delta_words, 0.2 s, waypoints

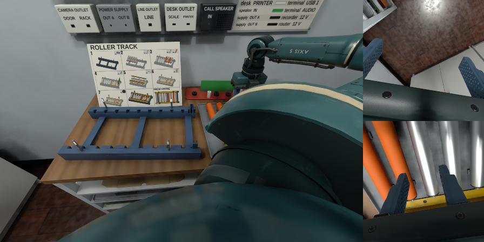R 250 349 465, 0 100 0, 100 0 8, 44. L -528 198 -78, 0 100 0, -65 0 -76, 110. Base. Head -50 45. Camera 454, 0 71 70, 100 0 0

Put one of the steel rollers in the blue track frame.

R right 1 down 12 tipaway 0 B500500500 E500500
